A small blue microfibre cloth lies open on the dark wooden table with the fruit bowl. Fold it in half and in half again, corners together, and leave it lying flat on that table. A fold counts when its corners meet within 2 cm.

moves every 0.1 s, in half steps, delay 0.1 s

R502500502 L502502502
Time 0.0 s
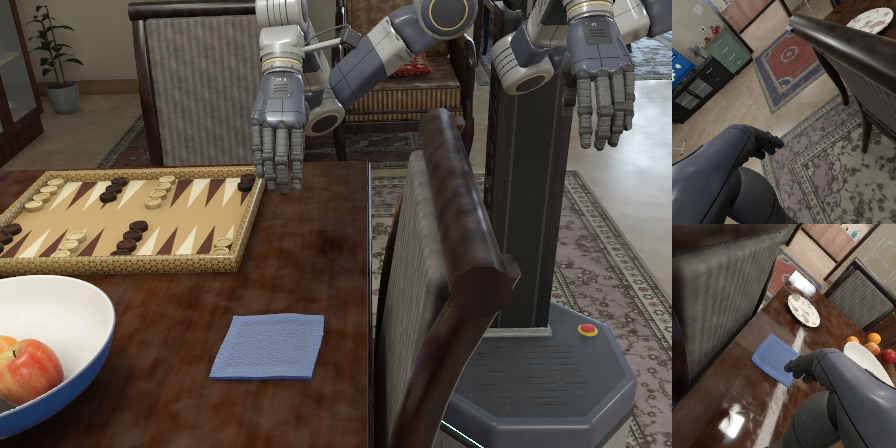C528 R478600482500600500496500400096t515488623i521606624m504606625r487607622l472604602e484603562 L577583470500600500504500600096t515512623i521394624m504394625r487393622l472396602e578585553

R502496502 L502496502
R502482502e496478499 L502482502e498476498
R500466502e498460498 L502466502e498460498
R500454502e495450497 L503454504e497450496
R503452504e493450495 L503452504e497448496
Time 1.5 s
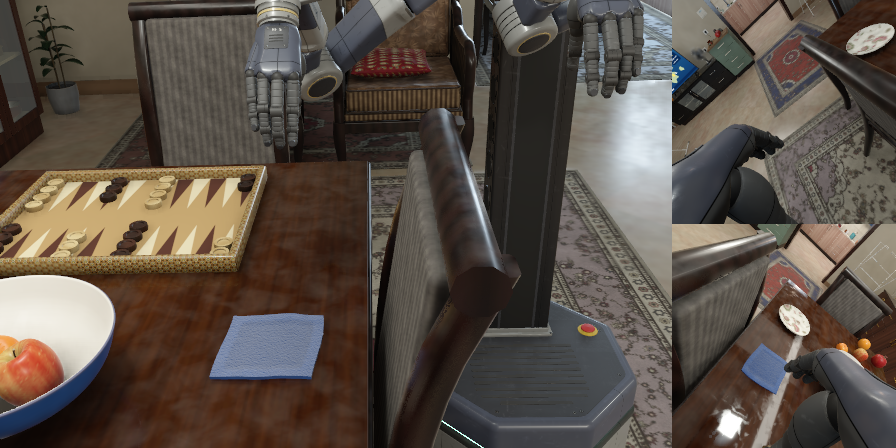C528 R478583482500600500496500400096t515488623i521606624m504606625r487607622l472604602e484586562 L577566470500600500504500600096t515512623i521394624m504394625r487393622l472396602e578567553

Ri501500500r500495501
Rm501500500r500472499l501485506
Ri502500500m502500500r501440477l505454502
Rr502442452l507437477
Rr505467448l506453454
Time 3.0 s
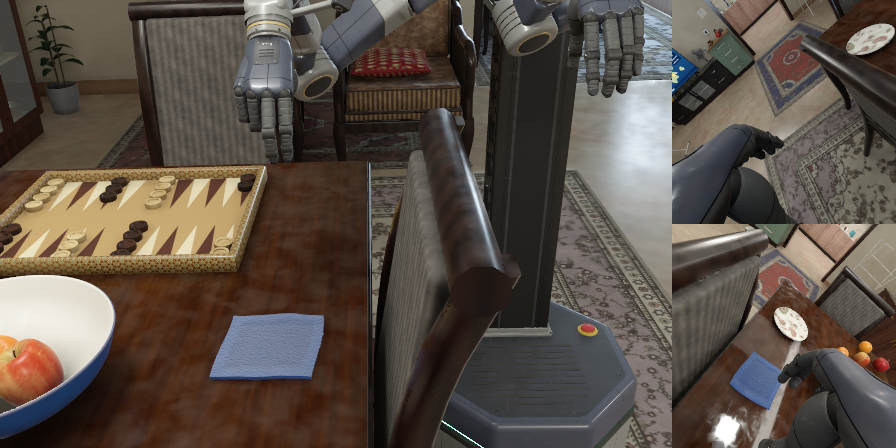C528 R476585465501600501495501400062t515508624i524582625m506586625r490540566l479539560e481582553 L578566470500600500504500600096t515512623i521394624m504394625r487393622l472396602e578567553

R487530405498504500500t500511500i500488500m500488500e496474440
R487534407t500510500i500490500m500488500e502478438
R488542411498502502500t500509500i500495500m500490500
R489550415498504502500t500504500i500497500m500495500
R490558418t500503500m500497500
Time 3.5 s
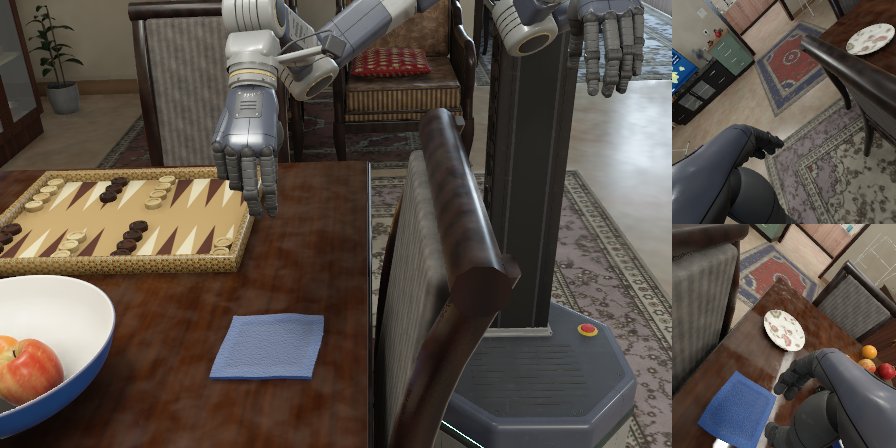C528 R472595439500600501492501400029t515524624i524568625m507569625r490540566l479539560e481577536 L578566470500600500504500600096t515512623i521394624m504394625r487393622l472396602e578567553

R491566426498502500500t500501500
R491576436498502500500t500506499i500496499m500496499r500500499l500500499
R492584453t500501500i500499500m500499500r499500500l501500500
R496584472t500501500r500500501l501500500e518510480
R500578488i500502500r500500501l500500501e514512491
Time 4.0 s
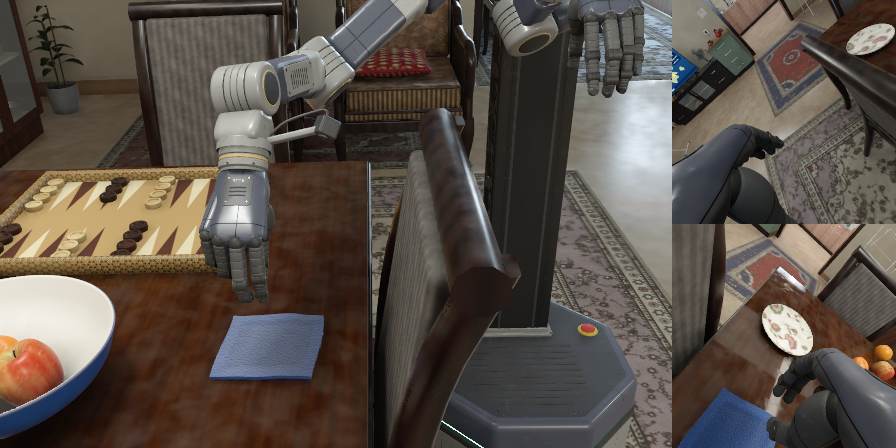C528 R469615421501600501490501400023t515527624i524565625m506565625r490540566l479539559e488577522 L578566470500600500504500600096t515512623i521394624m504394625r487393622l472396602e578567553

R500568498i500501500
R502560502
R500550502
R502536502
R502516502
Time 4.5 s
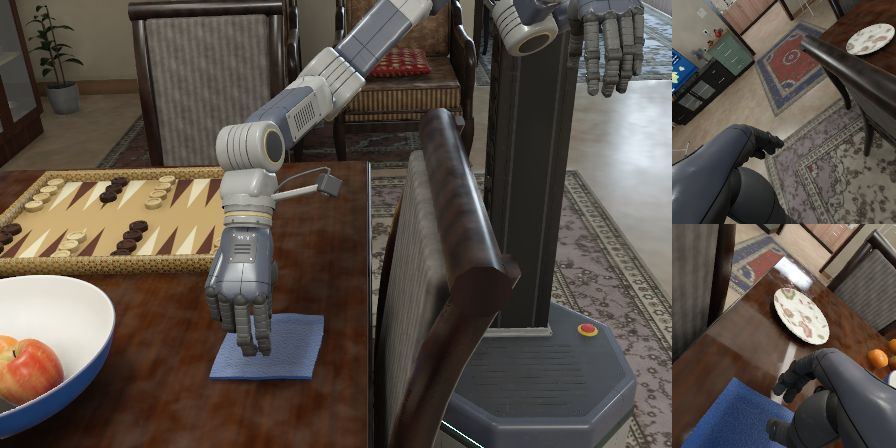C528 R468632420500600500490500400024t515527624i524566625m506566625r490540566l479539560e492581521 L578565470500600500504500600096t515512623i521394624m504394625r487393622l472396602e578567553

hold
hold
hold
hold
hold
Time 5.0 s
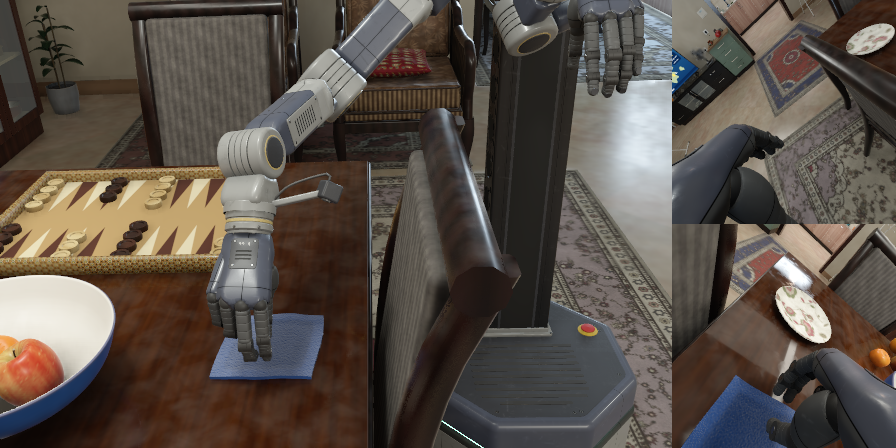C528 R469633420500600500490500400024t515527624i524566625m506566625r490540566l479539560e493581520 L578565470500600500504500600096t515512623i521394624m504394625r487393622l472396602e578567553

R503500504
hold
hold
hold
R502502502
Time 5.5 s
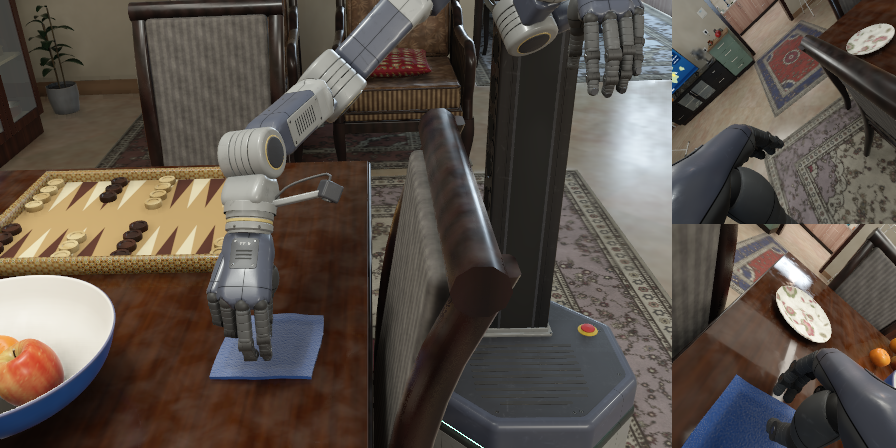C528 R469633421500600500490500400024t515527624i524566625m506566625r490540566l479539560e492582521 L578565470500600500504500600096t515512623i521394624m504394625r487393622l472396602e578567553

R502506500
R502510500
R500510500
R500510500
R500510500
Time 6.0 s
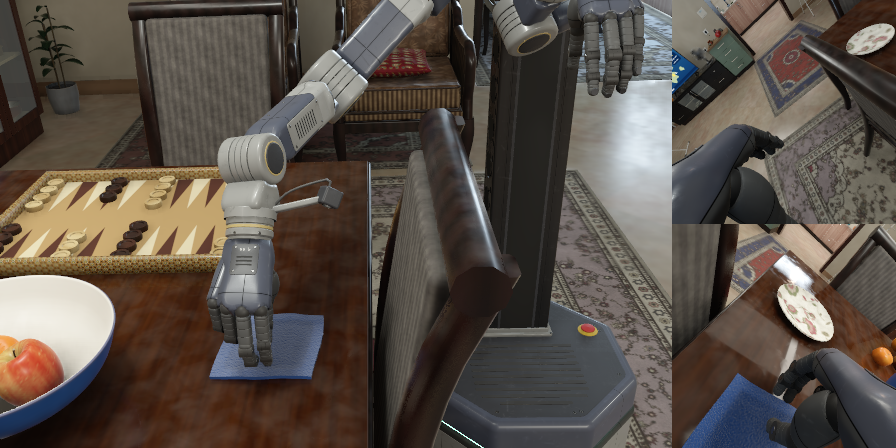C528 R468635420500600500490500400024t515527624i524566625m506566625r490540566l479539560e493582520 L578565470500600500504500600096t515512623i521394624m504394625r487393622l472396602e578567553

R500512502
R500512502
R502510502
R502510502
R502512502
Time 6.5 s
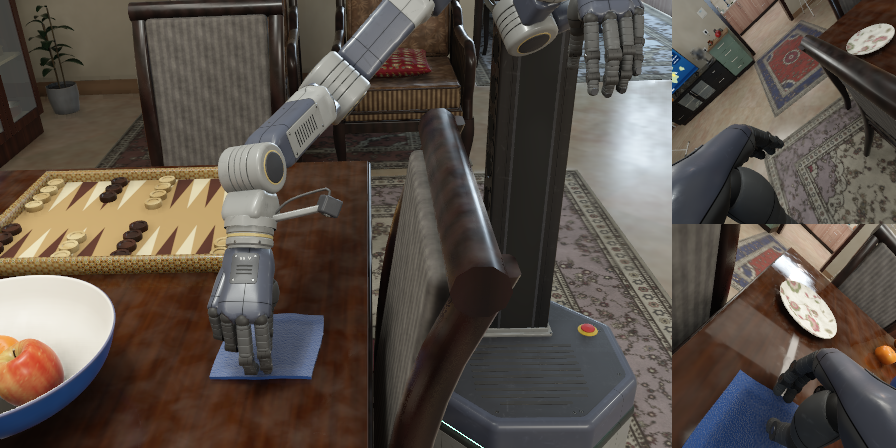C528 R468638420500600500490500400024t515527624i524566625m506566625r490540566l479539560e494582519 L578565470500600500504500600096t515512623i521394624m504394625r487393622l472396602e578567553

R502510502
R500510502
R500514502m500501500
R502500502t500501500
hold
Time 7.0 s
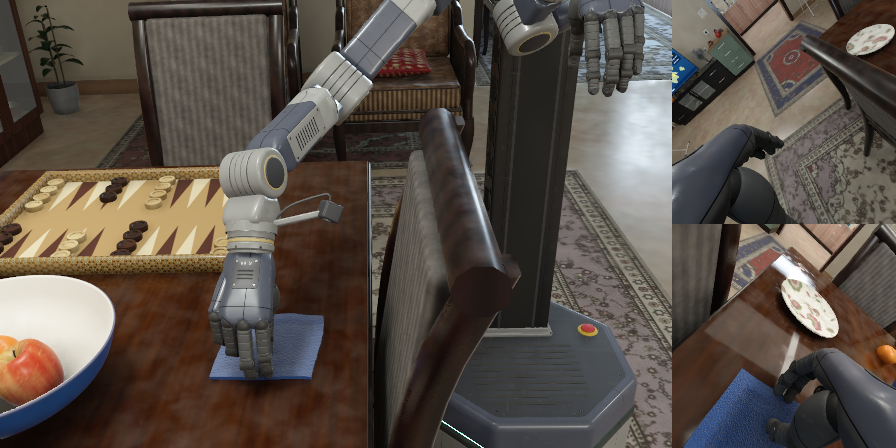C528 R468639420500600500490500400024t515527624i524566625m506566625r490540566l479539560e495583519 L578565470500600500504500600096t515512623i521394624m504394625r487393622l472396602e578567553

hold
hold
R501502504
hold
Rt500503500i500498500m500498500
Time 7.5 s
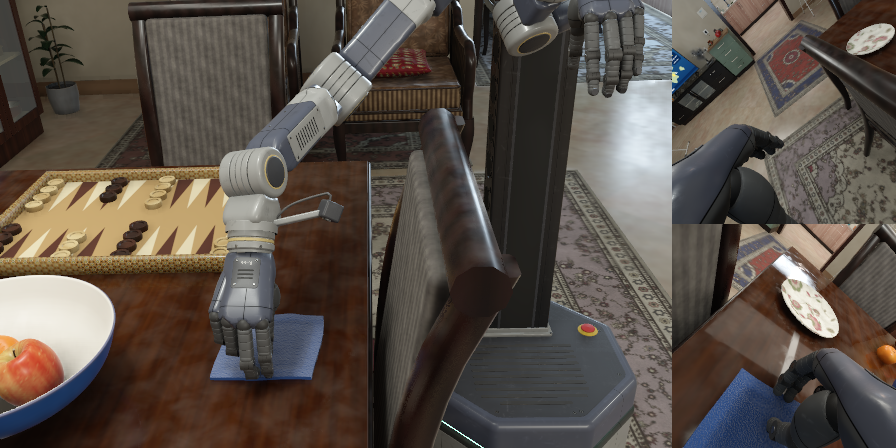C528 R468639420500600500490500400024t515527624i524566625m506566625r490540566l479539560e495583519 L578565470500600500504500600096t515512623i521394624m504394625r487393622l472396602e578567553

Rt500505500i500496500m500495500
Ri500495500
Rt500505500i500495500m500495500
Rt500505500i500495500m500495500
Ri500495500m500495500
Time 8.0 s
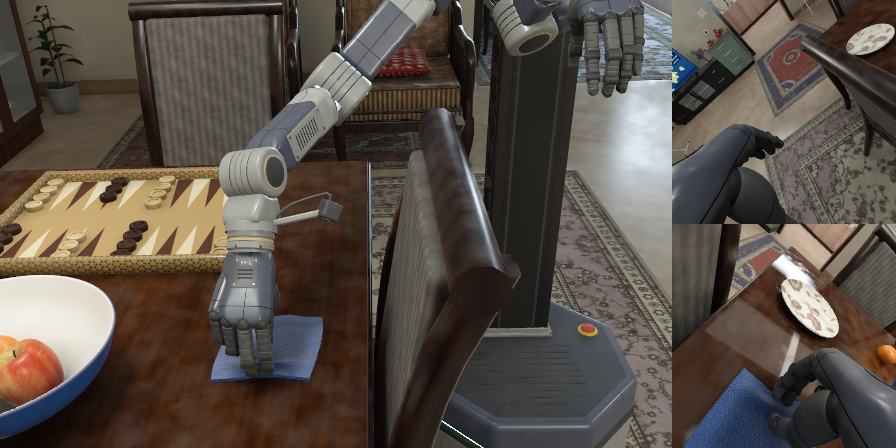C528 R468639420500600500490500400012t515533625i524560625m506560625r490540566l479539560e495583519 L578565470500600500504500600096t515512623i521394624m504394625r487393622l472396602e578567553

Rt500505500i500495500m500495500
Rt500505500i500495500m500495500
Rt500505500i500495500m500495500
Rt500506500i500494500m500495500
Rt500507499i500494499m500494499
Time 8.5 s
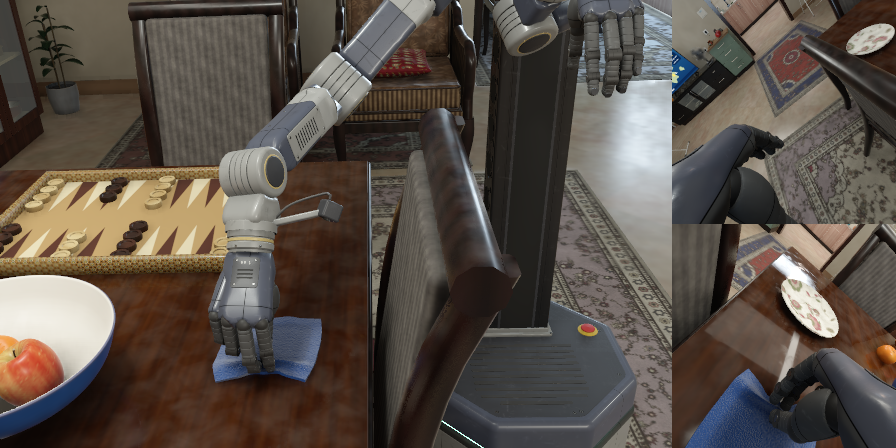C528 R468639420500600500490500400002t515537625i524554626m507554626r490540566l479539560e495583519 L578565470500600500504500600096t515512623i521394624m504394625r487393622l472396602e578567553

Rt500506499i499493498m500493499
Rt500507498i499496499m499497498
Rt501513496i498494498m499494497r500500498l500500498
Rt501519494i497492497m499492496r500500497l501500497
Rt501521493i497491497m499491496r500500497
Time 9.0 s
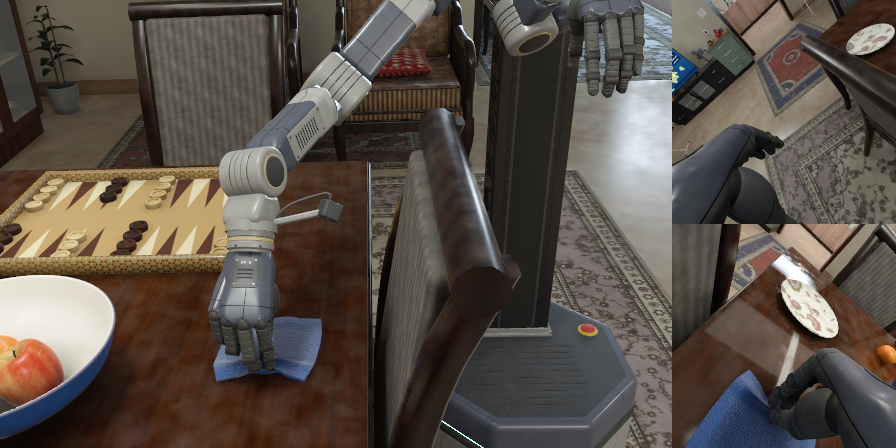C528 R468639420500600500490500400000t515537626i524551626m507553626r490540565l478539559e495583519 L578565470500600500504500600096t515512623i521394624m504394625r487393622l472396602e578567553

Rr500500497l501501497
R501492504494500501500r500500497
R502478508484500503500i497491496m499491495r500500497l501500498
R503470514476500503500r500500497l500500498
R504468520470500502500l500500498
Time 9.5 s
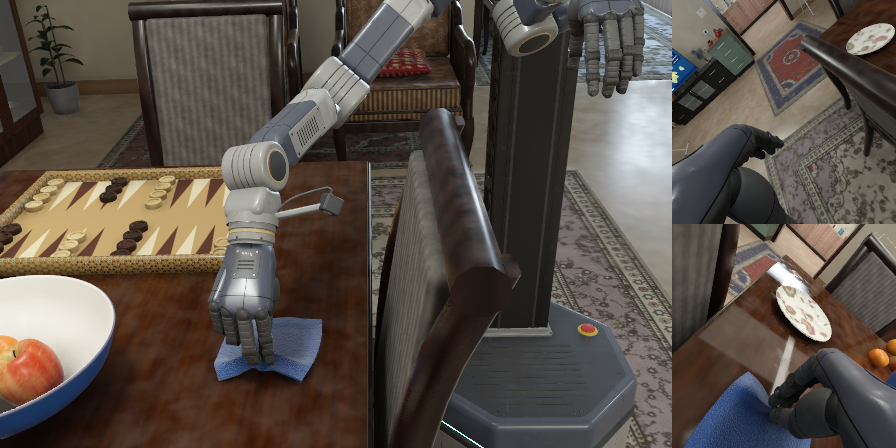C528 R468636421499600492490492401000t515538626i524551626m507553626r490540561l479540555e494585523 L577566470500600500504500600096t515512623i521394624m504394625r487393622l472396602e578567553

R506470527468500502500r500501497l500500498
R507476533468500502500l500501498
R506488540468500502500l500501498
R505496544470500504500r500501498
R505506546472500504500l500501499
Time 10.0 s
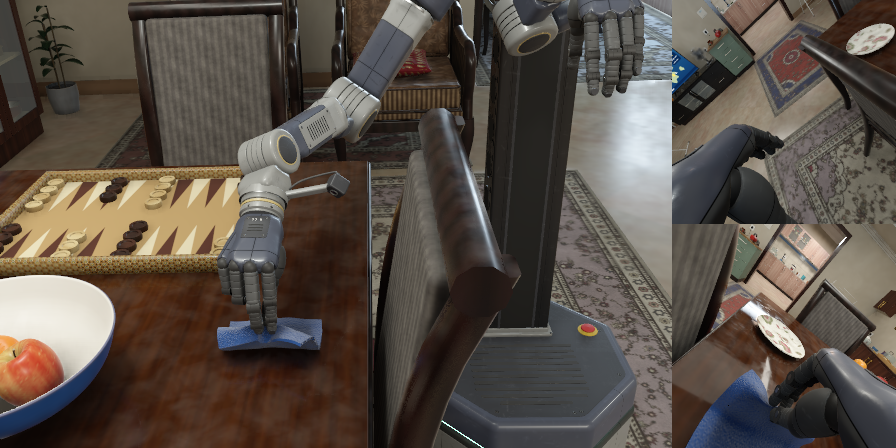C528 R469630428496593463491463408000t515539626i524552626m507553627r490541557l478541552e499599541 L578565470500600500504500600096t515512623i521394624m504394625r487393622l472396602e578567553

R505516544476498503500r499501499
R505522536484500501500r499502499
R503526526490500500500e521512522
R503520516
hold
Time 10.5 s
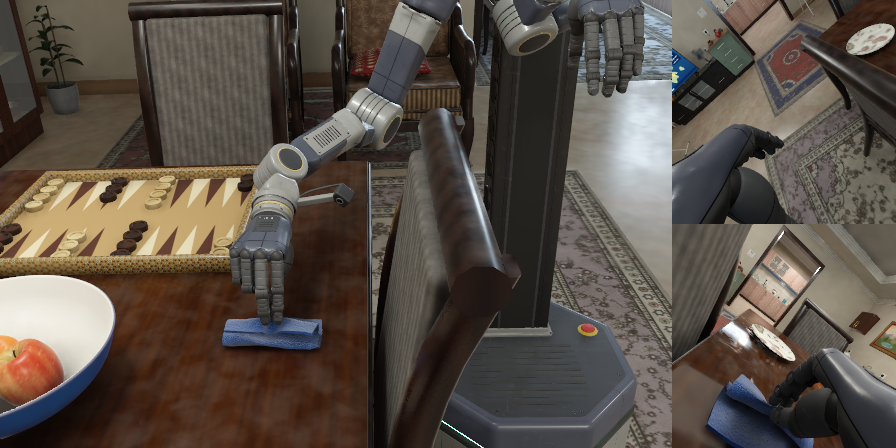C528 R470634437494585448491448415000t515539626i524552626m507553627r490543556l478542551e510608553 L578565470500600500504500600096t515512623i521394624m504394625r487393622l472396602e578567553

hold
hold
hold
hold
hold
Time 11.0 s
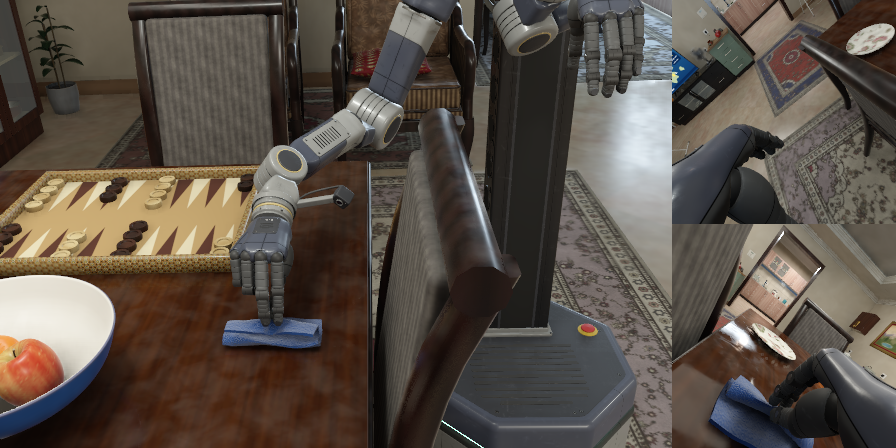C528 R470634437495585448492448415000t515539626i524552626m507554627r490543556l478542551e511608553 L578565470500600500504500600096t515512623i521394624m504394625r487393622l472396602e578567553

R501502504t501511495i499495498m499495496r500499502l500500501
R501502506t500498498i500508500m499505498r500498506l501498505
R501500506t500489499i500512500m499512499
R501500506t500488500i500514500m500513500r500499507l501498506
R502500508i500509499
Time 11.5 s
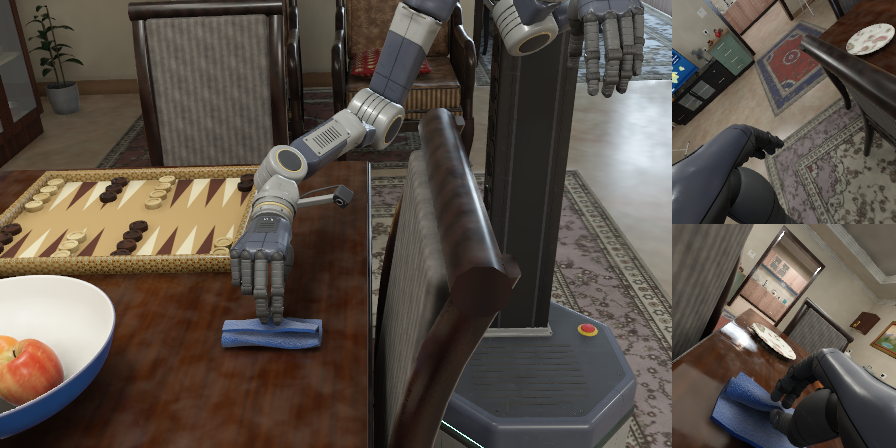C528 R470634438495585448492448415012t515534624i524561626m506561625r490541561l479540556e511608554 L578565470500600500504500600096t515512623i521394624m504394625r487393622l472396602e578567553

R502500510t500496500i500504499m500503500r500499503
R502500510r500500502l500500502
R504498518508500500500l500500501
R506498527516500499500
R505496536520500498500i500499500
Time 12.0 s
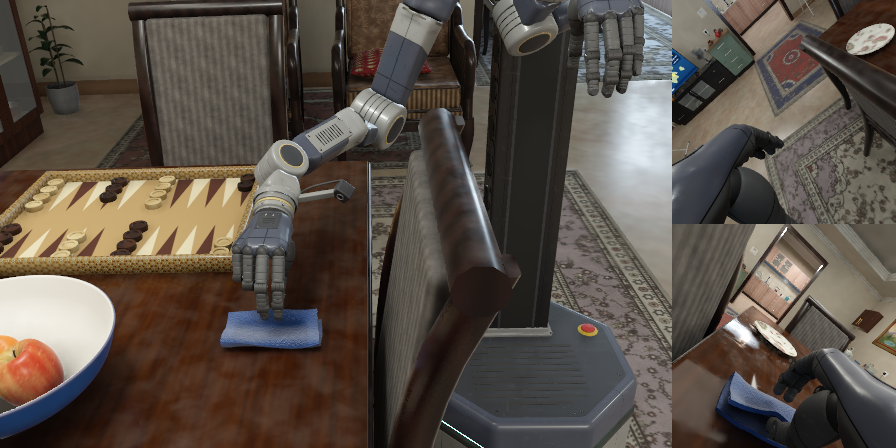C528 R471634441495587452492451413025t515527624i524567625m506567625r490540566l479539560e512609555 L578565470500600500504500600096t515512623i521394624m504394625r487393622l472396602e578567553

R506492538524498497500
R502482520536492497500
R499476496549480498500
R496480472547460503500
R496488458538440505500
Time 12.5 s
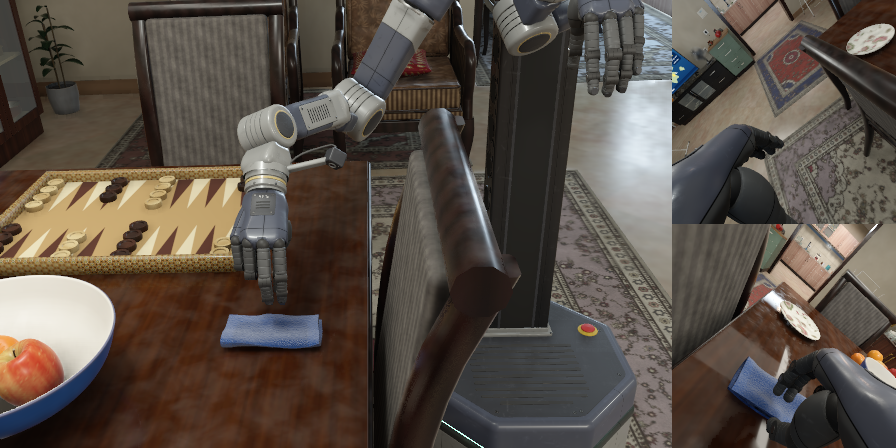C528 R471631447500599483502483401024t515527624i524566625m506567625r490540566l479539560e502603552 L578565470500600500504500600096t515512623i521394624m504394625r487393622l472396602e578567553

R498496458524430505500
R499504465511430504500
R500512478505442503500
R500514488500456502500
R501510496500476500500
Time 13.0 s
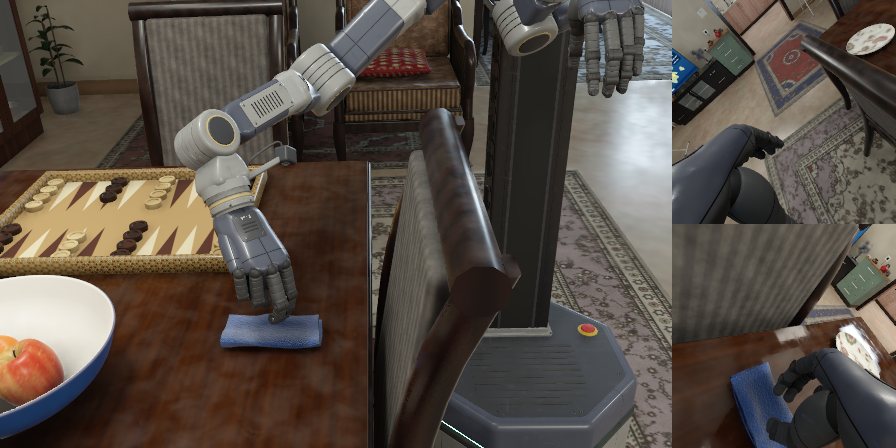C528 R470632437500600500561500420024t515527624i524566625m506567625r490541566l479539560e488578523 L578565470500600500504500600096t515512623i521394624m504394625r487393622l472396602e578567553

hold
R500502502
hold
hold
R500514508
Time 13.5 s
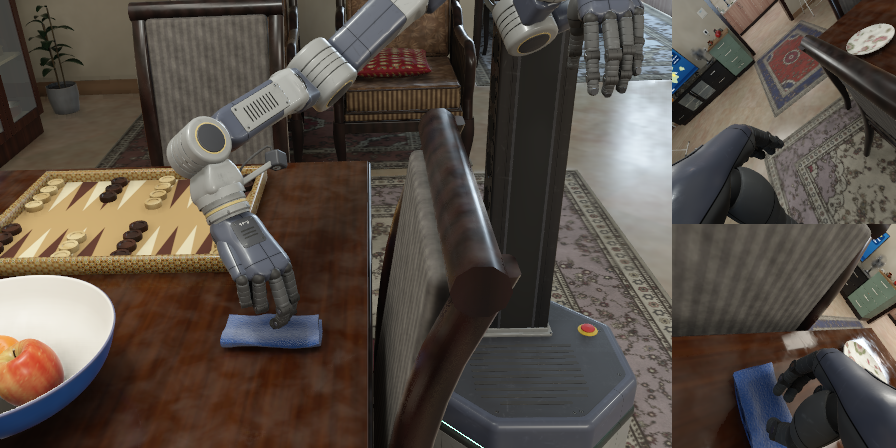C528 R470633437500600500563500422024t515527624i524566625m506567625r490541566l479539560e489577521 L578565470500600500504500600096t515512623i521394624m504394625r487393622l472396602e578567553

R499526515
R500528512
R501524504500502500500
R502514502500518500500
R502504502500538502500e495532546
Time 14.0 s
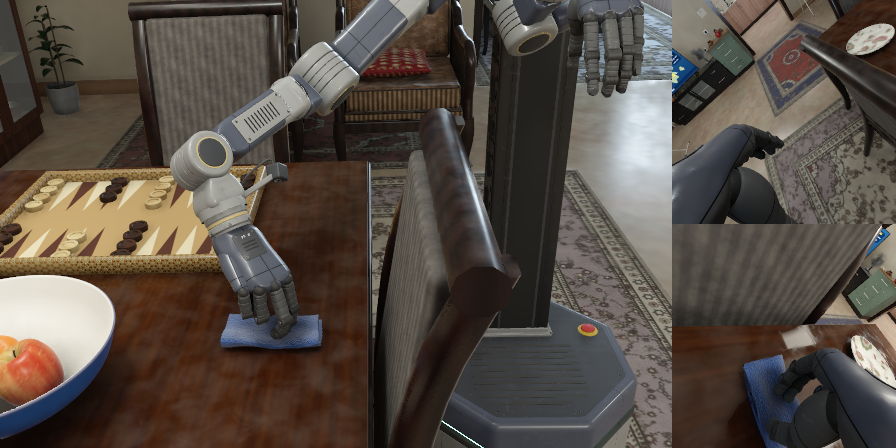C528 R470638439500600500558500419024t515527624i524566625m506567625r490541566l479539560e490581524 L578565470500600500504500600096t515512623i521394624m504394625r487393622l472396602e578567553

R503504504500558502500
R506504501500572500500
R506502499498578500500i499501501
R506502499498576500500
R506502499498564500500
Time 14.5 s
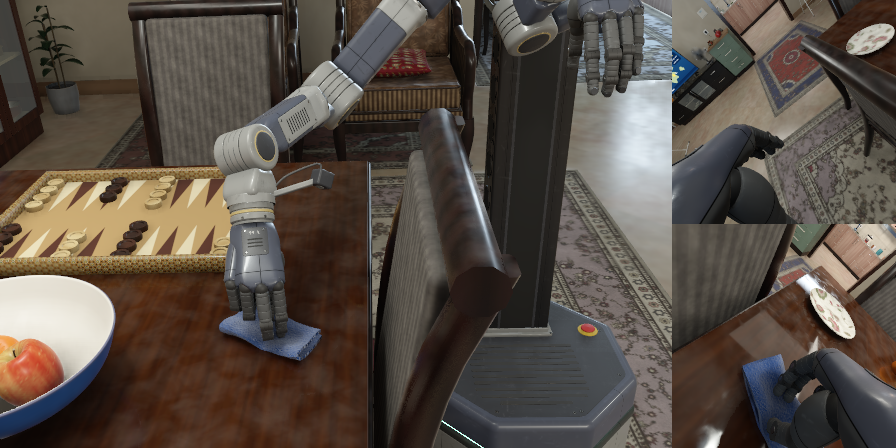C528 R470638439499600500505500400024t515527624i524566625m506567625r490541566l479539560e492591536 L578565470500600500504500600096t515512623i521394624m504394625r487393622l472396602e578567553

R504500501500550500500i500501500e510512510
R502488502500528500500
R502476502500506500500i501501500m500499500
R502476500500480500500
R504482499500458500500
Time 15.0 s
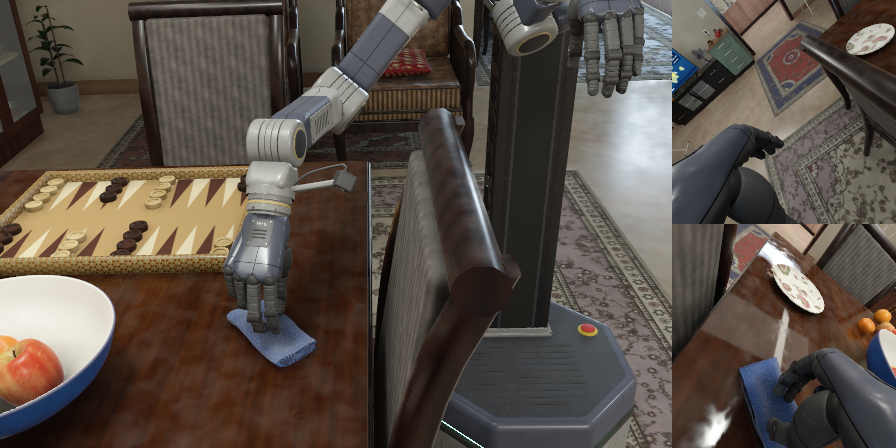C528 R471635438500600500482500402024t515527624i524567626m506566625r490541566l479539560e493593539 L578565470500600500504500600096t515512623i521394624m504394625r487393622l472396602e578567553

R504490497500440500500m500501500
R503496495500426500500m500501500
R503498495500422500500
R503498495498424500500
R504498497498438500500
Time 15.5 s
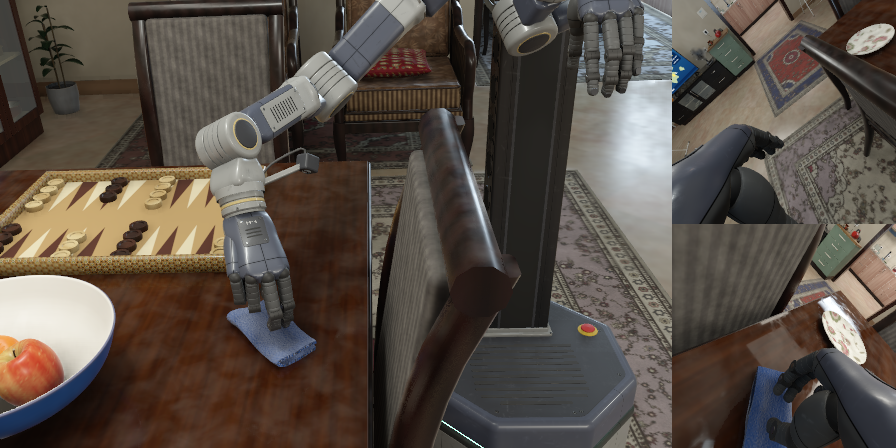C528 R471633437500600501539501408024t515527624i524567626m506567625r490541566l479539560e489585532 L577565470500600500504500600096t515512623i521394624m504394625r487393622l472396602e578567553

R504498499498456500500
R504498501500476500500
hold
hold
hold
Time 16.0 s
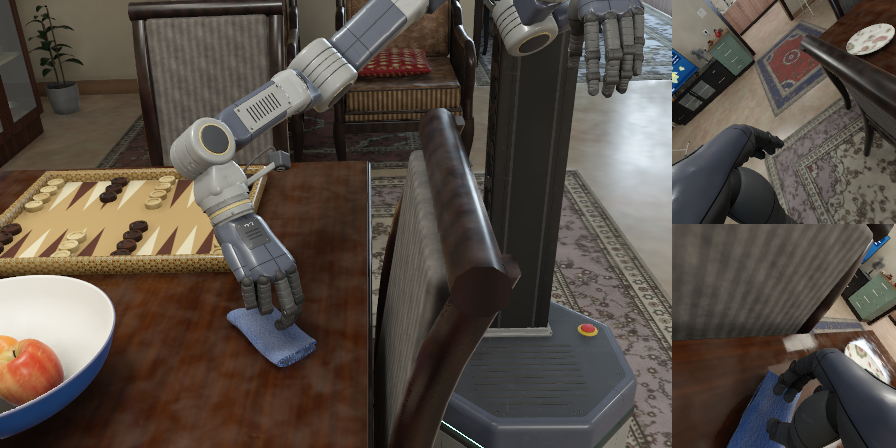C528 R472633436500600500564500423024t515527624i524567626m506567625r490541566l479539560e489577521 L578565470500600500504500600096t515512623i521394624m504394625r487393622l472396602e578567553

hold
hold
R500502502
hold
R500500502
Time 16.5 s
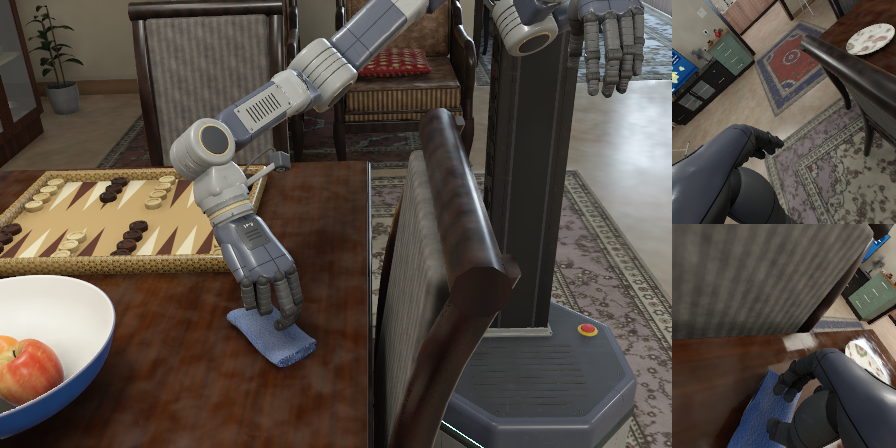C528 R471633437500600500563500423024t515527624i524567626m506567625r490541566l479539560e489577521 L578565470500600500504500600096t515512623i521394624m504394625r487393622l472396602e578567553

hold
hold
Rt500496500i500504500m500504500
R500506502t500494500i500506500m500506500
R500510502500498502500
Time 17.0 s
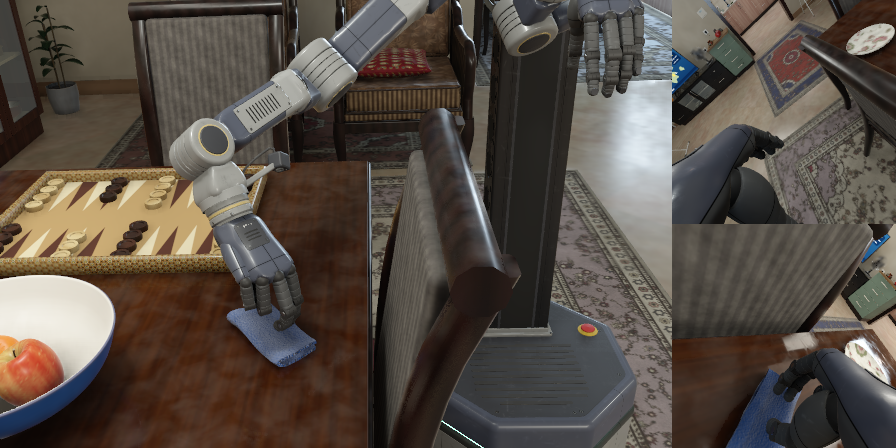C528 R471633437500600500563500423028t515525624i524569626m506569625r490541566l479539560e489577521 L578565470500600500504500600096t515512623i521394624m504394625r487393622l472396602e578567553

R500510500
R500510500500498500500
R500510502
R500512502498498500500
R500512502
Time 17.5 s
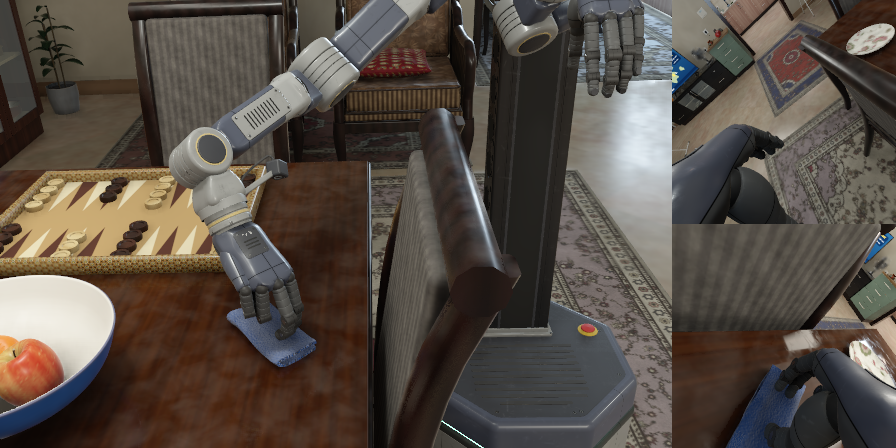C528 R470636436500600500565500424036t515521624i524573626m506573625r490541566l479539560e490576519 L578565470500600500504500600096t515512623i521394624m504394625r487393622l472396602e578567553

R500512502
R502510502
R502510502
R502512502
R500516502
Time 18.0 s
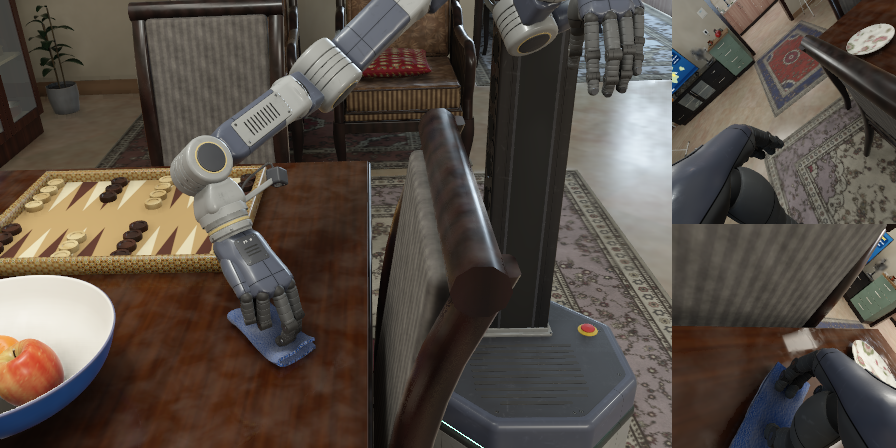C528 R470639436500600499565500424036t515521624i524572625m506572625r490541566l479539560e491577518 L578565470500600500504500600096t515512623i521394624m504394625r487393622l472396602e578567553

R500500502
Ri499500500
Rm500500501
hold
Rt500501500
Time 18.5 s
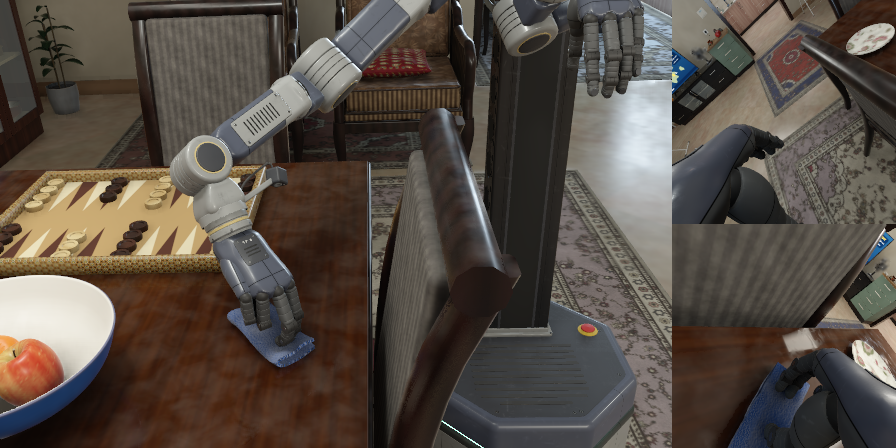C528 R470638436500600500565500424036t515521624i523572625m506572625r490541566l479539560e491576518 L578566470500600500504500600096t515512623i521394624m504394625r487393622l472396602e578567553

hold
Rt500505500i500495500m500494500
R501506504502500500500
R501508504t500505500i500495500m500494500
Rt500504500i500495500m500494500
Rt500504500i500495500m500494500
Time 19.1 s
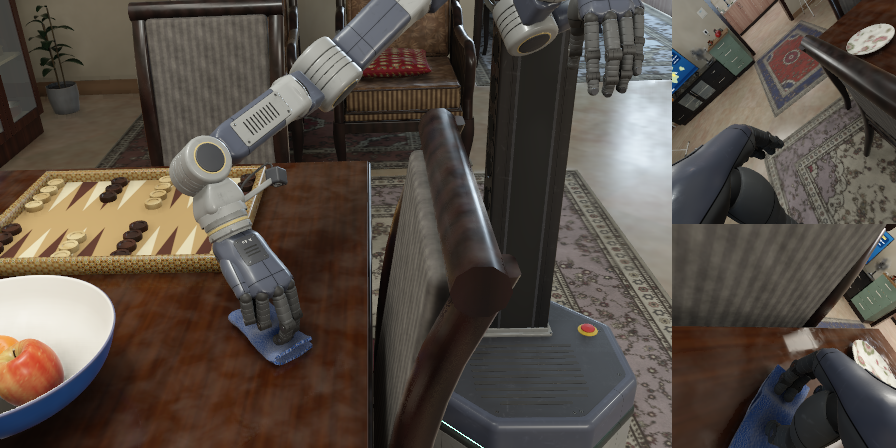C528 R470639436500600500565500424028t515525624i523568625m506567626r490541566l479539560e491576517 L578565470500600500504500600096t515512623i521394624m504394625r487393622l472396602e578567553

Rt500505500i500495500m500494500
Rt500505500i500495500m500494500
Rt500505500i500495500m500495500
Rt500505500i500494500m500494500
Rt500506500i500494500m500494500
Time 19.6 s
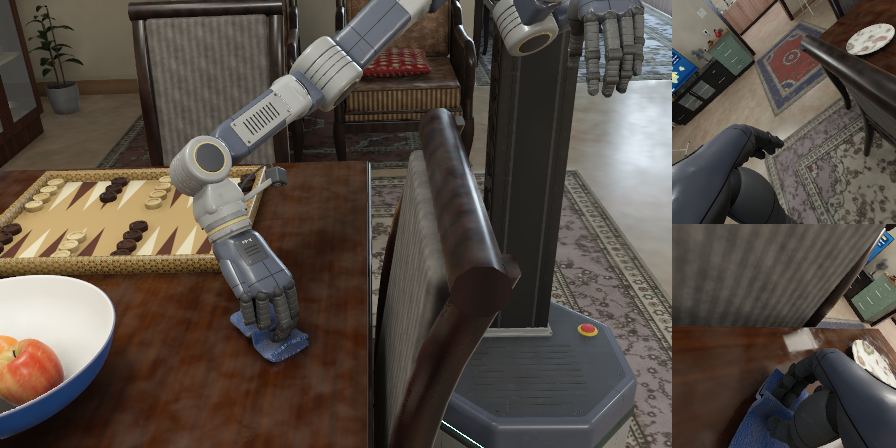C528 R470639436500600500565500424015t515530625i523561626m506558626r490541566l479539560e491576517 L578565470500600500504500600096t515512623i521394624m504394625r487393622l472396602e578567553

Rt500507500i500494500m500494500
Rt500508499i500493499m500494499
Rt500503499i500493499m500498499
Ri500493499
R503500504i499493499
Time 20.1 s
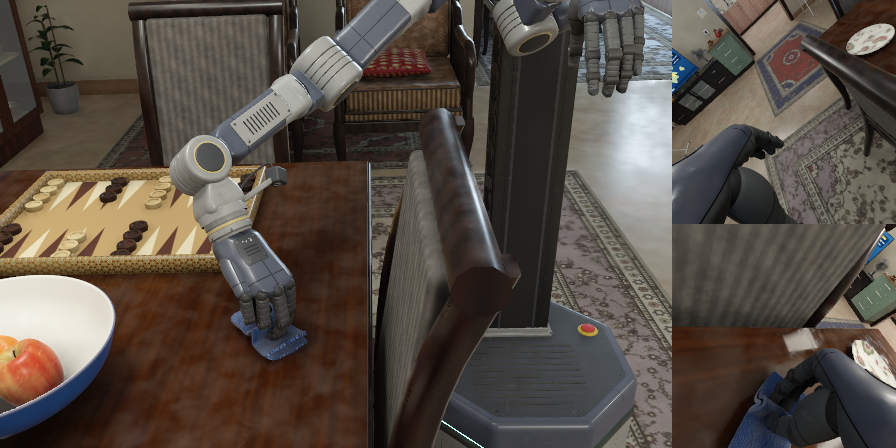C528 R470638436500600500565500424008t515531626i524553626m507554626r490541566l479539560e491576517 L578565470500600500504500600096t515512623i521394624m504394625r487393622l472396602e578567553

R505482503t501513497i498495498m499495498r500500499
R504464501t502521494i497493497m499491496r500500497l500500498
R504448499t503529490i497490495m499488494l501500497
R504440497495502497500i497488495r500500497
R502440500488508490500r500500497l501501497
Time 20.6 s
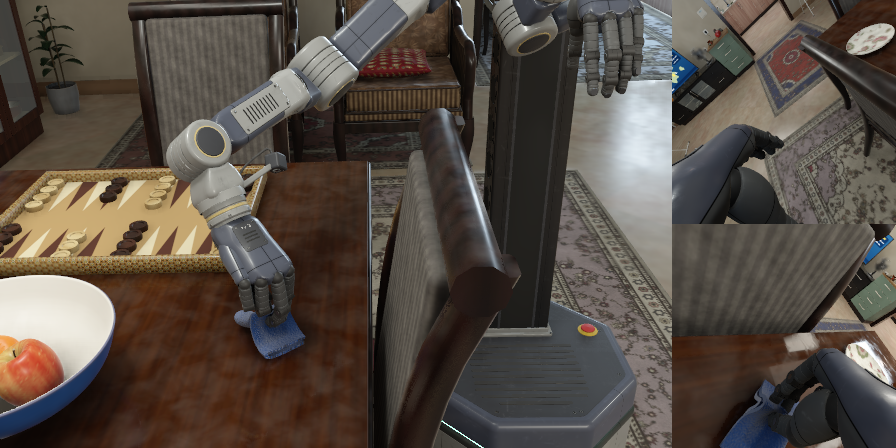C528 R471630436500600500565500424003t516534625i524553626m507552625r490540563l479539557e488576520 L578565470500600500504500600096t515512623i521394624m504394625r487393622l472396602e578567553

R500450498480516484500
R499466496471526477500r500500497l500500498
R498480492463536477500r500501497l500500498
R497490486461542479500l500500498e526568560
R500496482462546483500r500501497l500501498e539568553
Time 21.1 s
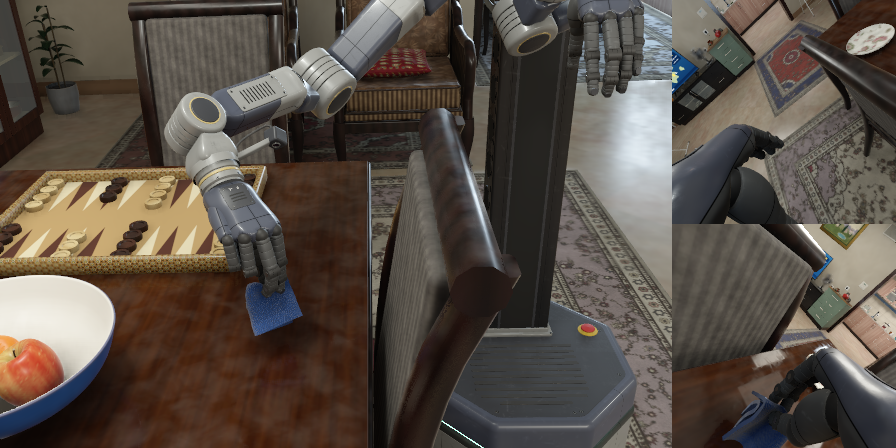C528 R471619433514595472543469415003t515535625i525553626m507553626r490541559l479540554e491589534 L577565470500600500504500600096t515512623i521394624m504394625r487393622l472396602e578567553

R502500479463548489500l500501498
R502500481466546493500r500501498
R501502485471540496500l500501499
R502502489477528498500r500501499l500501499
hold
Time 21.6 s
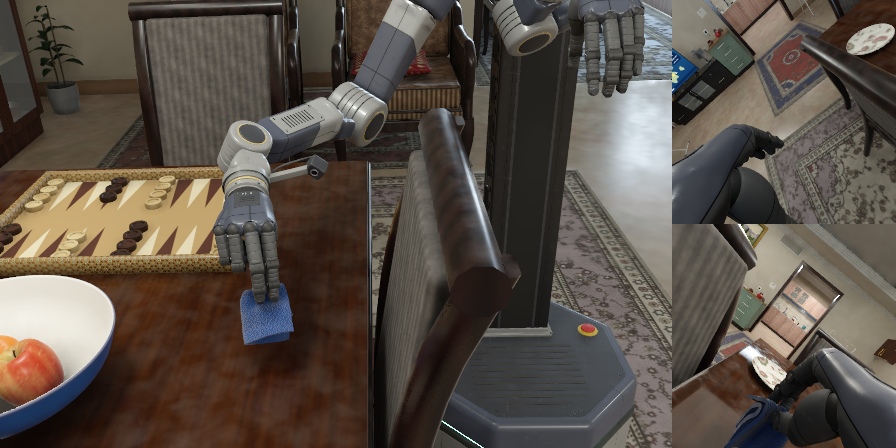C528 R470618427505582442507442419002t514536624i525553626m507553626r490542557l478541551e504602542 L578565470500600500504500600096t515512623i521394624m504394625r487393622l472396602e578567553

R502500500498504500500t504523491
hold
hold
hold
hold
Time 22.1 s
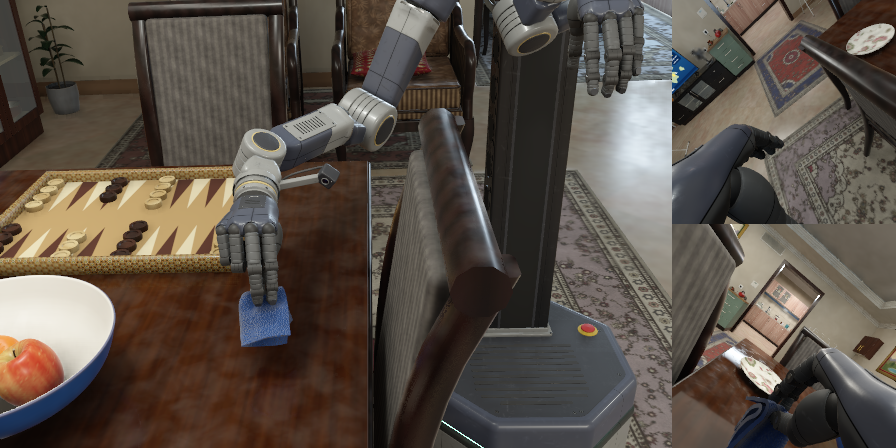C528 R470618426501579439501439421002t513536624i525553626m507554626r490542556l478542551e507604542 L577565470500600500504500600096t515512623i521394624m504394625r487393622l472396602e578567553

hold
R502514508494500501500
R501528516490500500500
R500534520
R501532524496500499500
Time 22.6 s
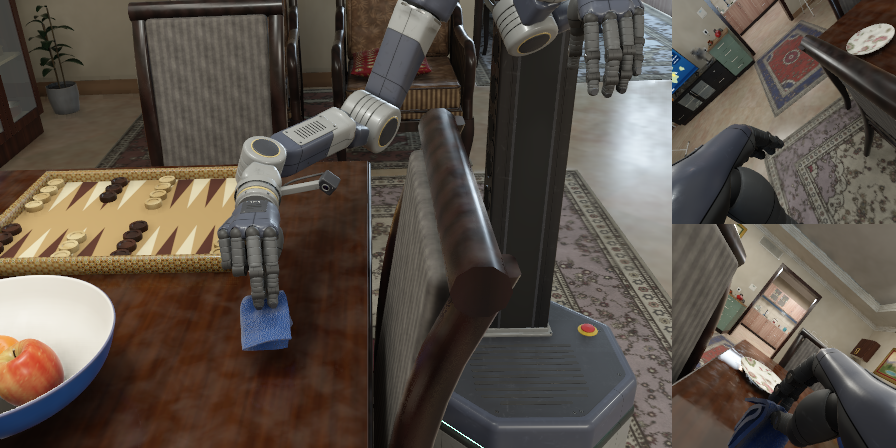C528 R470621427501577436502436423002t514536624i525553626m507554626r490542556l478542551e509606543 L578565470500600500504500600096t515512623i521394624m504394625r487393622l472396602e578567553

R502532528
R500530529
R500528531
R500526531
R500526533
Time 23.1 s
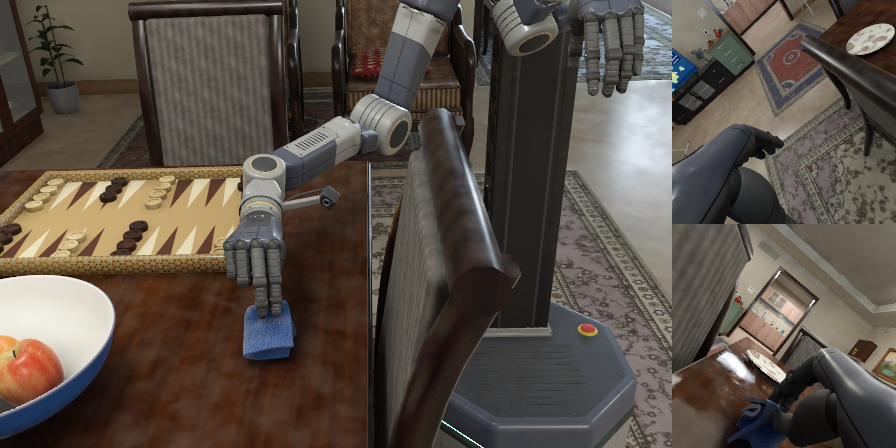C528 R470629434501576434501434425002t514536624i525553626m507554626r490542556l478542551e514609547 L578565470500600500504500600096t515512623i521394624m504394625r487393622l472396602e578567553

R500524533
R502522532
R500518529
R501510516
R501504506
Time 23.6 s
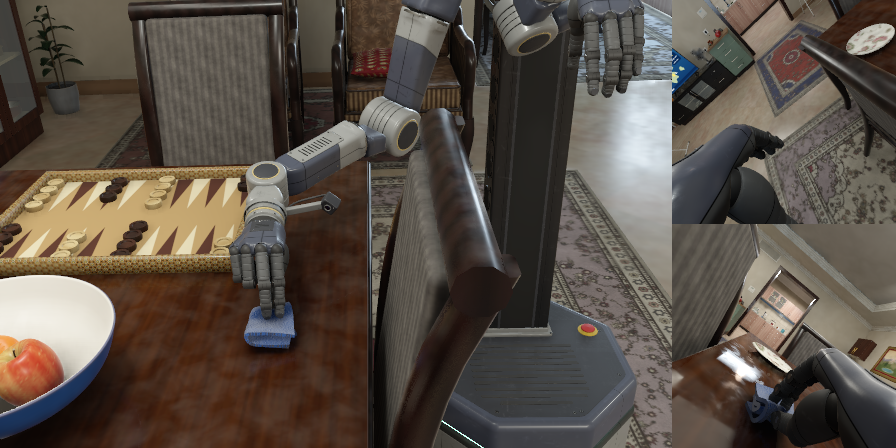C528 R470636443501575434501434425002t514536624i525553626m507554626r490542556l478542551e519611551 L578565470500600500504500600096t515512623i521394624m504394625r487393622l472396602e578567553

hold
hold
hold
R512502508
R523502514
R528502517
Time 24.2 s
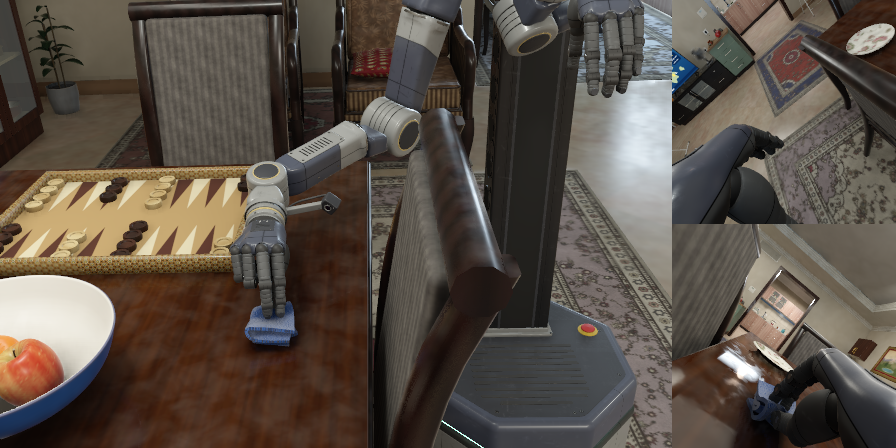C528 R470636444501576435501434424002t514536624i525553626m507554626r490542556l478542551e520612551 L578565470500600500504500600096t515512623i521394624m504394625r487393622l472396602e578567553

R530500516
R528502517
R524504516
R515502511
hold
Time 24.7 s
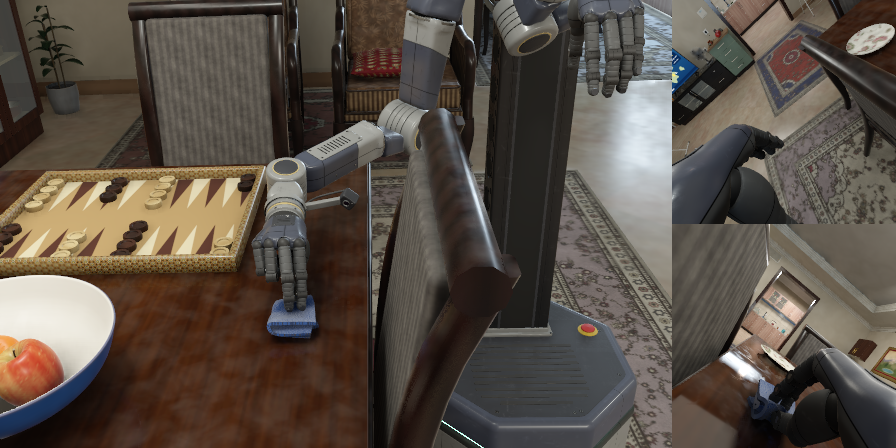C528 R477636448501576434501434424002t514536624i525553626m507554626r490542556l478542551e528614555 L578565470500600500504500600096t515512623i521394624m504394625r487393622l472396602e578567553

hold
hold
hold
Rt503520493i497490496m498490495l500500501
R502498502t502507497i499501499m499500497r500500503l500500503
R502496502t502493500i500512500m499511499r500498508l501498506
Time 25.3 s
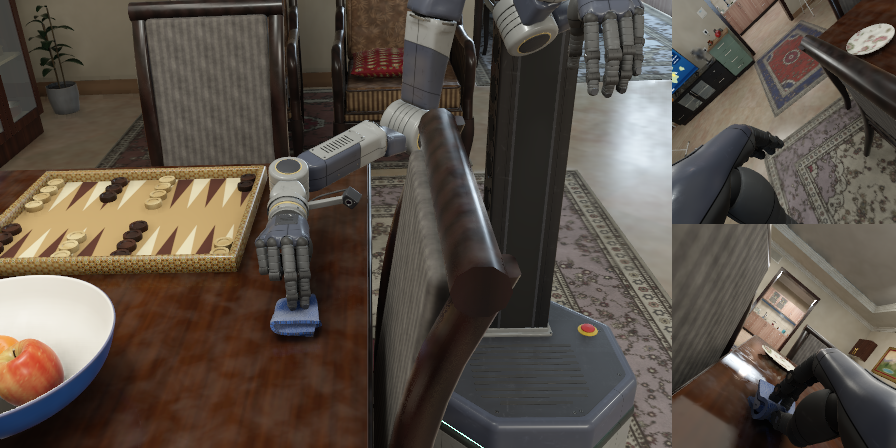C528 R478636448501576435501435424002t513536624i525553626m506554626r490542556l478542551e529614555 L578565470500600500504500600096t515512623i521394624m504394625r487393622l472396602e578567553

R500496502t502488500i500515500m500515499r500498508l501498507
Rt501487500i499515499m500514500r500499503
R500498500t500492500i499507499m500507500r500500502l500499503
R502498500t500498500r500500502
R502496502502498502500i500499500m500499500
